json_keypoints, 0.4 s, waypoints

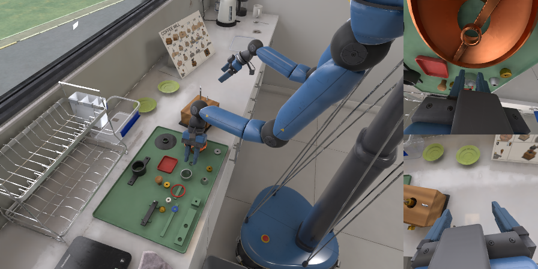R 621 -206 1002, 61 24 -75, 36 -93 0, 94. L 486 300 895, -11 47 -88, -98 -22 1, 28. Base. Camera 91 845 1737, 37 -59 -71, -84 -54 1
{"right": {"points": [547.3, -234.4, 1092.7, 600.7, -152.9, 1002.4, 641.3, -259.4, 1002.3]}, "left": {"points": [499.5, 244.2, 999.9, 463.0, 294.9, 894.7, 509.8, 305.4, 894.4]}, "base": [0.0, 0.0, 0.000]}

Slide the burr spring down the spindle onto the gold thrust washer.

{"right": {"points": [547.3, -234.2, 1092.7, 600.7, -152.7, 1002.4, 641.4, -259.2, 1002.4]}, "left": {"points": [500.1, 243.0, 993.2, 464.0, 293.8, 887.8, 510.8, 304.1, 887.7]}}
